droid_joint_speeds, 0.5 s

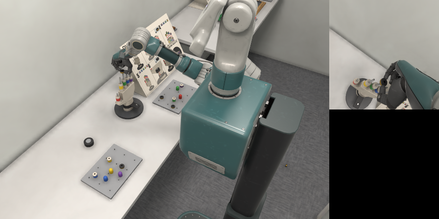R joints 32 37 -15 101 33 -86 20, 596 -267 1003, -2 0 -100, 100 -2 -2, 9, tips 18 29 107, 18 62 107, 6 44 68, -9 41 60, -21 40 54. Torso joints 778. Base. Camera -84 523 1809, 35 -60 -71, -86 -50 0

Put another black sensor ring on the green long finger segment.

[-0.01, 0.00, 0.00, 0.00, -0.01, 0.02, 0.00, 0.93, 0.000, 0.000, 0.000, 0.000, 0.000, 0.000, 0.000, 0.000, 0.000, 0.000, 0.000, 0.000, 0.000, 0.000, 0.000, 0.000, 0.000, 0.000, 0.000]
